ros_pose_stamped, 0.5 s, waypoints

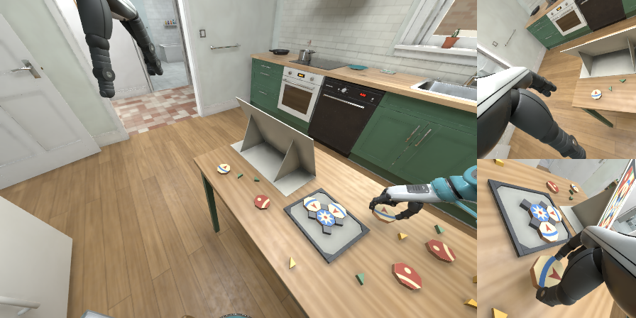R 513 -404 67, 0 0 -100, 34 94 0, 35, tips 15 12 124, 15 81 125, 6 44 65. L 401 235 469, 0 0 -100, -100 0 0, 96, tips 15 12 123, 21 -106 124, 4 -106 125. Base. Camera 154 16 541, 73 14 -67, 19 -98 0
right_pose: {position: {x: 0.5128, y: -0.4044, z: 0.0667}, orientation: {x: 0.174, y: 0.985, z: -0.002, w: 0.001}}
right_gripper: {position: 0.0353}
right_thumb: {thumb_x: 0.0151, thumb_y: 0.0122, thumb_z: 0.1242}
right_index: {index_x: 0.0155, index_y: 0.0811, index_z: 0.1254}
right_middle: {middle_x: 0.0061, middle_y: 0.0439, middle_z: 0.0651}
left_pose: {position: {x: 0.4006, y: 0.2354, z: 0.4685}, orientation: {x: -0.707, y: 0.707, z: 0.000, w: 0.001}}
left_gripper: {position: 0.0960}
left_thumb: {thumb_x: 0.0152, thumb_y: 0.0120, thumb_z: 0.1231}
left_index: {index_x: 0.0212, index_y: -0.1057, index_z: 0.1242}
left_middle: {middle_x: 0.0041, middle_y: -0.1062, middle_z: 0.1253}
base: {forward: 0.0000, left: 0.0000, turn_left: 0.000}

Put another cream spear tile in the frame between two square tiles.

right_pose: {position: {x: 0.4542, y: -0.3010, z: 0.0604}, orientation: {x: -0.215, y: 0.977, z: 0.000, w: -0.001}}
right_gripper: {position: 0.0208}
right_thumb: {thumb_x: 0.0154, thumb_y: 0.0229, thumb_z: 0.1232}
right_index: {index_x: 0.0163, index_y: 0.0701, index_z: 0.1243}
right_middle: {middle_x: 0.0062, middle_y: 0.0449, middle_z: 0.0629}
left_pose: {position: {x: 0.4007, y: 0.2356, z: 0.4685}, orientation: {x: -0.707, y: 0.707, z: 0.000, w: 0.001}}
base: {forward: 0.0000, left: -0.0001, turn_left: 0.000}
